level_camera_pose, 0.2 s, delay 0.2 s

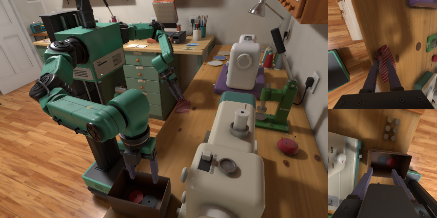R -85 432 314, 0 100 0, -97 0 26, 56. L 56 534 904, 47 85 -26, 73 -53 -43, 23. Camera 1330, -4 56 83, 100 7 0
R479608329500600500403500526056 L514634476547585474573447457023

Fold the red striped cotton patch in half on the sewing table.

L512627476538588473565454439032
